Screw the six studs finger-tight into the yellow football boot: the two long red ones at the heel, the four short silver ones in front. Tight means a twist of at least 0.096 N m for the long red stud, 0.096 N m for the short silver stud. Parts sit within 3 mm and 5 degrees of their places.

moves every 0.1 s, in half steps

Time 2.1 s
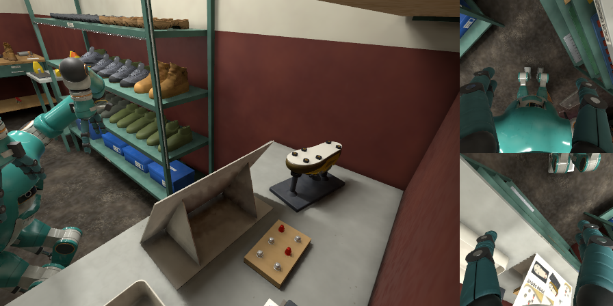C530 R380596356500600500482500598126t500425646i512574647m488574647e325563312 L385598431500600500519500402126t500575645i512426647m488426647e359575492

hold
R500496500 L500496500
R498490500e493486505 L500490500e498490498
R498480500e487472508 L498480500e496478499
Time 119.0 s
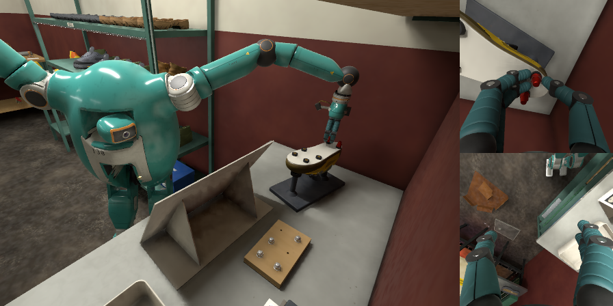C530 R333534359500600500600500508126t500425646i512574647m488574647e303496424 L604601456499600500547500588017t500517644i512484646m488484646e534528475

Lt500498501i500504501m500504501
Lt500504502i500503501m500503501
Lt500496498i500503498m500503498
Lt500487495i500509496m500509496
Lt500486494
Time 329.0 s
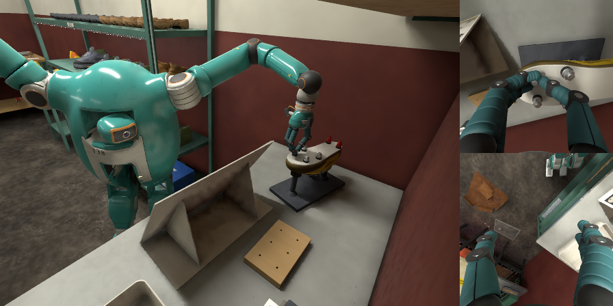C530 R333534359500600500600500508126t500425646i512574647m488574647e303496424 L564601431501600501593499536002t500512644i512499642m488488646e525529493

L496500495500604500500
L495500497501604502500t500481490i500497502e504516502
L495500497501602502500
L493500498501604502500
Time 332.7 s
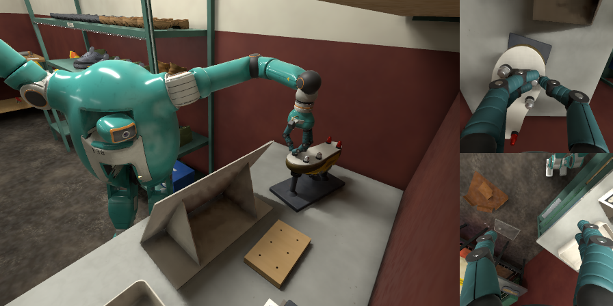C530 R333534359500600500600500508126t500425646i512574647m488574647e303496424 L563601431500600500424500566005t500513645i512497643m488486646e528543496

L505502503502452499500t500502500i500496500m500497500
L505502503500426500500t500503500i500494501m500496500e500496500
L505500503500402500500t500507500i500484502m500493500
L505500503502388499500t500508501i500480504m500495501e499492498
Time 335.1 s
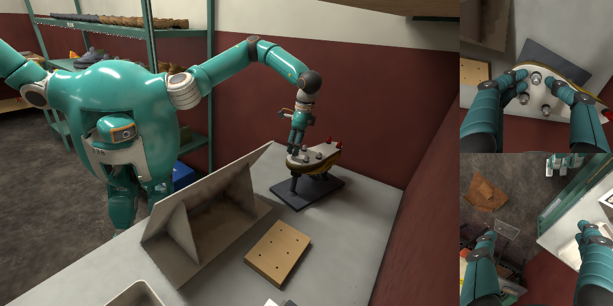C530 R333534359500600500600500508126t500425646i512574647m488574647e303496424 L564601431500600500543500590026t500522646i512479647m488478647e525527492

L500502500500438500500e497494497
L500502500500468500500
L500500500500488500500
hold
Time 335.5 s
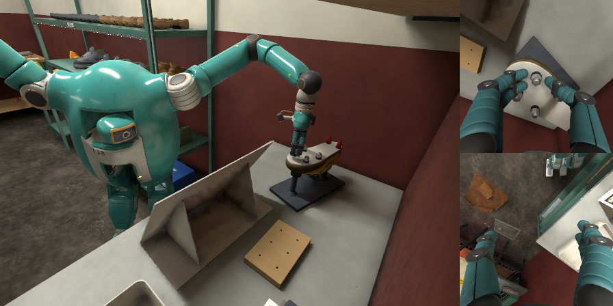C530 R333534359500600500600500508126t500425646i512574647m488574647e303496424 L564601430500600500523500597026t500522646i512479647m488478647e525526492

hold
Lt500499500i500501500m500502500
Lt500491500i500510500m500510500
Lt500496499i500503499m500503499
Lt500489496i500509497m500509497
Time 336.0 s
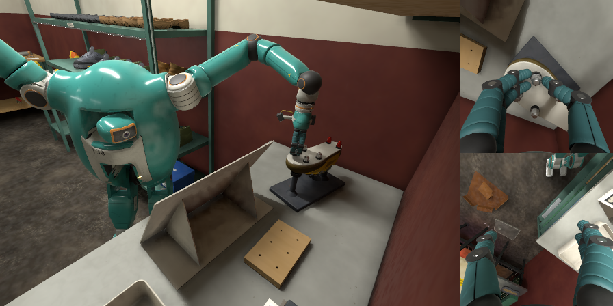C530 R333534359500600500600500508126t500425646i512574647m488574647e303496424 L564601430500600501523499597016t500517645i512484646m488484646e525526492

Lt500497500i500506500m500506500
Lt500493498i500506499m500506499
Lt500486495i500509497m500510497
Lt500481491i500511494m500512494
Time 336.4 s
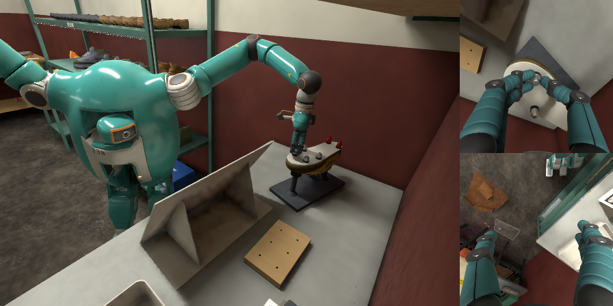C530 R333534359500600500600500508126t500425646i512574647m488574647e303496424 L564601431500600501523499597007t500514645i512491645m488488646e525526492

Lt500481491i500510495m500513494
L499500498500512500500t500480490i500511495m500515493
L502500499500532500500t500481490i500510496
L502498499500558500500t500479490i500511496m500517493e502510506
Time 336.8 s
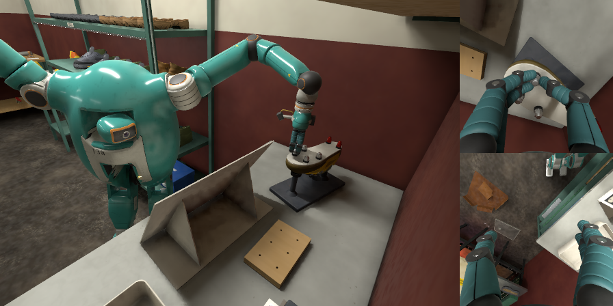C530 R333534359500600500600500508126t500425646i512574647m488574647e303496424 L564601431500600501539499592005t500513644i512492644m488488646e525526492

L502498499500584500500i500510496
L500500497500598500500e504516507
L500500497500602500500
L499500498500602500500
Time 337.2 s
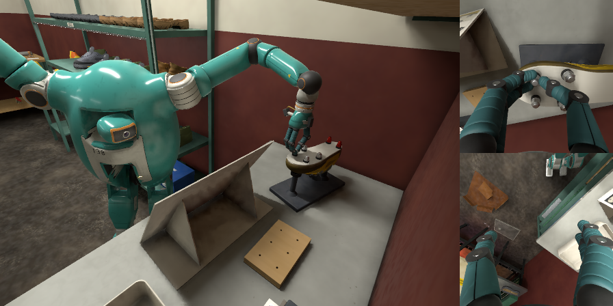C530 R333534359500600500600500508126t500425646i512574647m488574647e303496424 L564601431500600501586499551005t500512645i512493644m488488646e525529493

L497500497500604500500e504516505
L496500498501604502500
L496500498501604502500t500480489i500508497m500517492e504516505
L496500498500604500500
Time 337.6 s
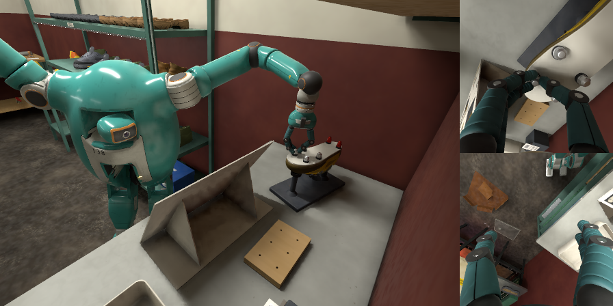C530 R333534359500600500600500508126t500425646i512574647m488574647e303496424 L565601431501600500594500466004t500513645i512494644m488488646e526532494

L494500499500602500500i500506497e504514505
L494500499501602502500
L496500501501602502500e503514503
L494500502501604502500
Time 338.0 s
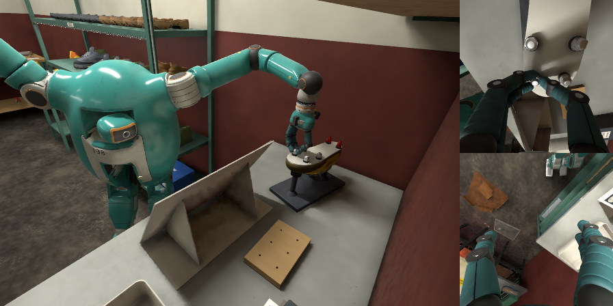C530 R333534359500600500600500508126t500425646i512574647m488574647e303495424 L565601430501600500544500410004t500513644i512494644m488489646e527535495

L495500504501604502500e501512504
L495500504501602502500
L494500505500602500500e499512506
L495500507500604500500e499516506
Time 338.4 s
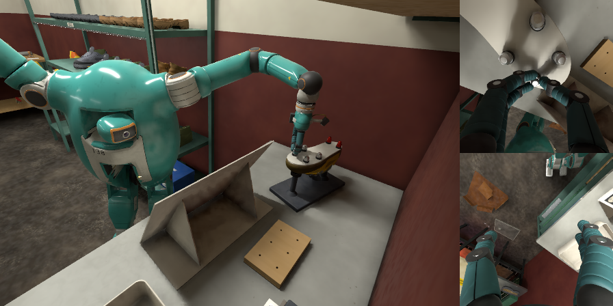C530 R333534359500600500600500508126t500425646i512574647m488574647e303496424 L564601430501600500468500405004t500513644i512494644m488488646e527537495

L495500507501604502500t500479489i500506498m500518491e501514504
L496500508501604502500e501510504
L499500508501602502500e501510504
L499500508503602500500
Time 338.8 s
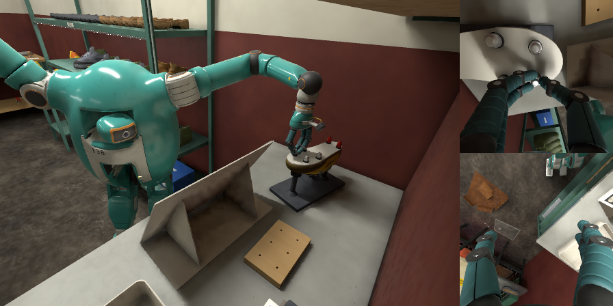C530 R333534359500600500600500508126t500425646i512574647m488574647e303495425 L564601430500600500411500455004t500512644i512493644m488488646e528540496

L499500508502602499500e498510504
L502500509500602500500
L502500509501602502500e500512503
L502500509503602500500e501512504
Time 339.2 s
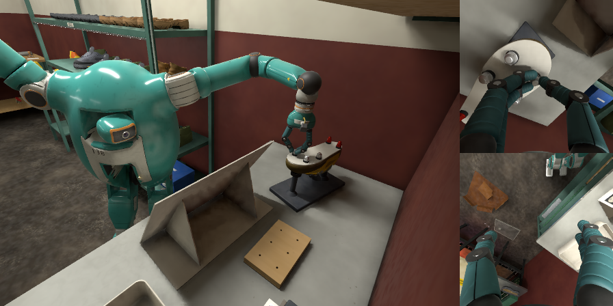C530 R333534359500600500600500508126t500425646i512574647m488574647e303496424 L563601430500600500405500531004t500512644i512493644m488488646e528542496

L504500507500602500500e500510503
L504500507500574500500e500506503
L504500505502534499500
hold
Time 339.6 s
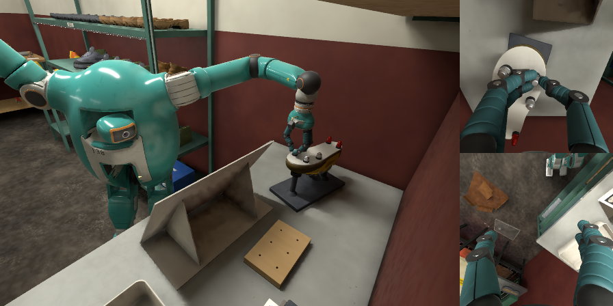C530 R333534359500600500600500508126t500425646i512574647m488574647e303496425 L563601430500600500427500569004t500512644i512493645m488488646e528544496

Lt500480489i500505498
L500500500500500500500
hold
hold
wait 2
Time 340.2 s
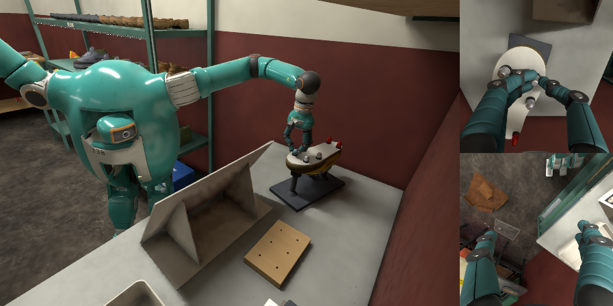C530 R333534359500600500600500508126t500425646i512574647m488574647e303496424 L563601430500600500427500569004t500512644i512493645m488487646e528543497

L504500502500496500500t500489495i500503499m500511495
L505500503500488500500t500499500i500501500m500501500
L505500503500468500500t500501500i500499500m500499500
L504500502502444499500t500502500i500497500m500497500
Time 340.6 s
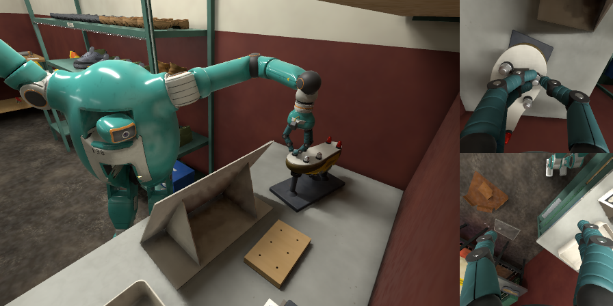C530 R333534359500600500600500508126t500425646i512574647m488574647e303496424 L563601430500600500420500560007t500514645i512493645m488486646e528543496

L504500502502414499500t500503499i500496500m500496500e500494497
L504500505500394500500t500506500i500489501m500493500
L503500503500386500500t500508500i500487501e500494500
L500500503500386500500t500506501i500487501
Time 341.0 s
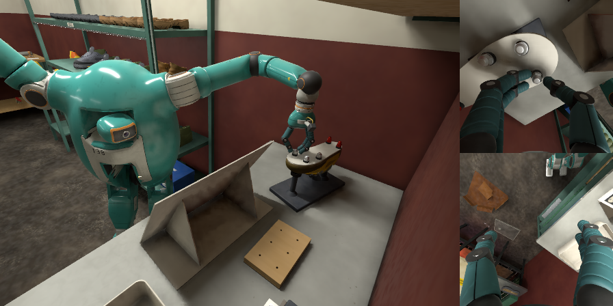C530 R333534359500600500600500508126t500425646i512574647m488574647e303496424 L564601431500600500402500478023t500521645i512482646m488480646e528541496

L500500500500386500500t500503501i500493501e499490498
L499500498500386500500i500498501
L500500497500386500500i500501500e499490498
L500500500500386500500i500502500
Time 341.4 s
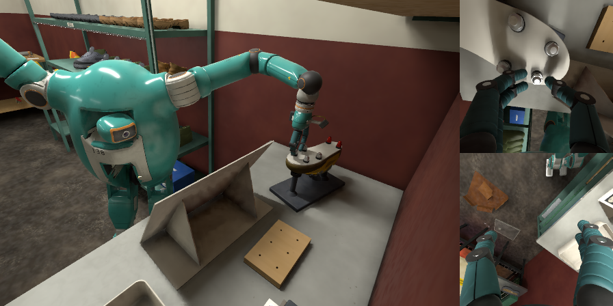C530 R333534359500600500600500508126t500425646i512574647m488574647e303495425 L564601431500600500453500412027t500522646i512478646m488479646e528539496

L498500501500386500500e497490500
L500500500499384498500
L500500500499386498500e496490498
L498500501500386500500
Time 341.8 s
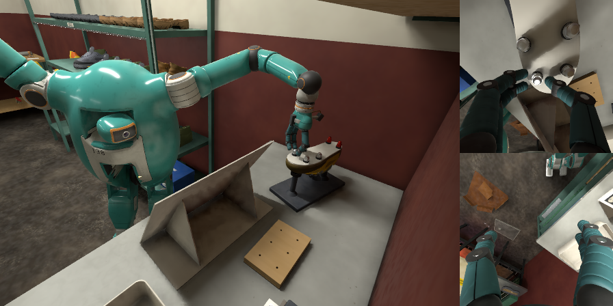C530 R333534359500600500600500508126t500425646i512574647m488574647e303496424 L564601431500600500538500407026t500522646i512479646m488479646e527536495

L500502500500386500500e499488496
L499500498500384500500
L500500500500386500500e499488496
L500500500500384500500
